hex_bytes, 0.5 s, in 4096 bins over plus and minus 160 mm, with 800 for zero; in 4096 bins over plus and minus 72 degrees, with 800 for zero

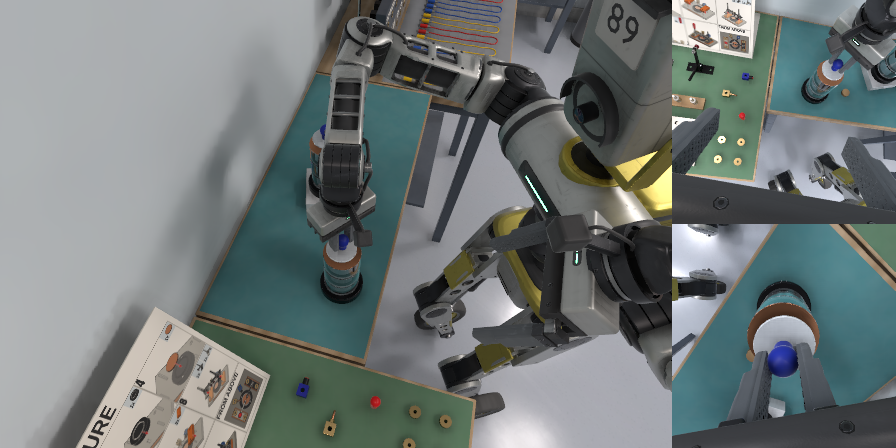R 7 670 398, 0 100 0, -81 0 -58, 24. L 181 442 199, -56 81 21, 35 0 94, 110. Base. Camera 867, 0 84 54, 100 1 0

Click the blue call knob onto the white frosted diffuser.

81980D800800800800E22800800800800800800000800800800
